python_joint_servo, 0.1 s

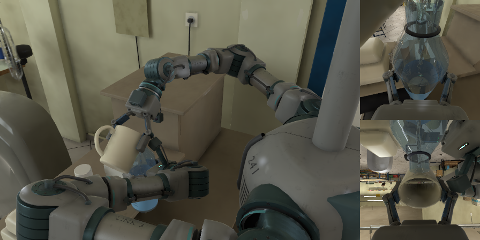R joints 102 38 -86 112 -58 46 -25, 416 48 482, -3 81 -58, -100 -4 -1, 78. L joints 95 17 -111 138 14 -102 111, 432 -7 351, 92 -18 -35, -20 -98 -2, 76. Torso joints 455. Base. Camera 0 490 901, 43 -74 -51, -87 -50 -1
right.servo_j([1.775, 0.672, -1.494, 1.949, -1.005, 0.801, -0.444])
right.gripper.move(0.078)
left.servo_j([1.661, 0.302, -1.930, 2.401, 0.248, -1.783, 1.946])
left.gripper.move(0.076)
torso.move(0.455)
base.move(0.000, 0.000, 0.000)

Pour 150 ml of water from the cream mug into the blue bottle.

right.servo_j([1.760, 0.685, -1.485, 1.958, -1.000, 0.786, -0.457])
right.gripper.move(0.068)
left.servo_j([1.661, 0.308, -1.926, 2.406, 0.244, -1.781, 1.952])
left.gripper.move(0.066)
